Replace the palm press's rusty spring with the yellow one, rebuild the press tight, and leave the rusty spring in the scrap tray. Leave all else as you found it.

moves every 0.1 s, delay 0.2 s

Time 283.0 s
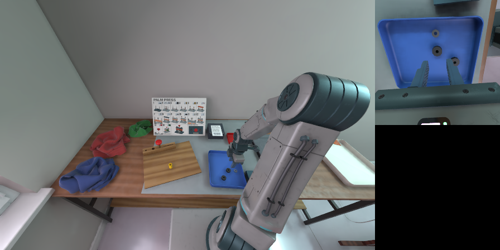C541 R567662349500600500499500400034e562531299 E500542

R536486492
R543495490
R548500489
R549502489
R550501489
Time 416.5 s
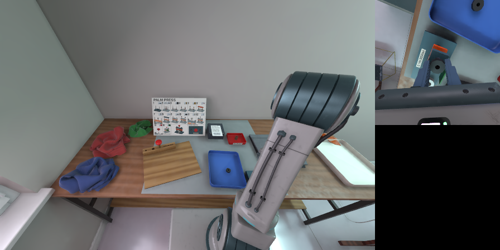C541 R602656335500600500465500594027e556530301 E500542

R499501499500555500500
R499501499500555500500
R499501500500555500500
R499501500500555500500
R499501500500555500500
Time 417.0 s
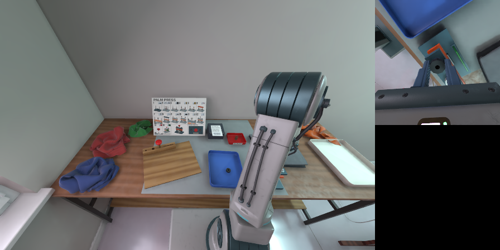C541 R602656335500600500556500583027e551532306 E500542

R499501500500555500500
R499501500500555500500
R500501500500555500500
R500501500500555500500
R500501500500555500500
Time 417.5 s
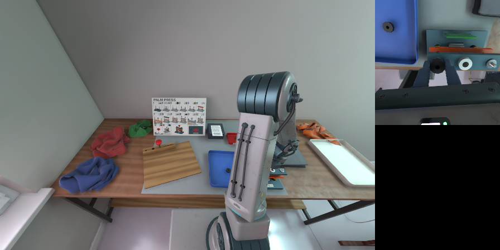C541 R602656335500600500600500501027e544535313 E500542

R500501500500555500500
R500501500500553500500
R500501500500545500500
R500500500500534500500
R500500500500519500500
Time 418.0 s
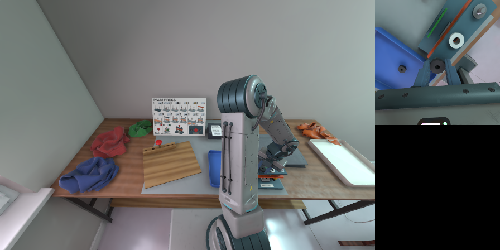C541 R602656335500600500559500419027e535541322 E500542

R500500500500507500500
hold
hold
R500500500500500500515
R500500500500500500509
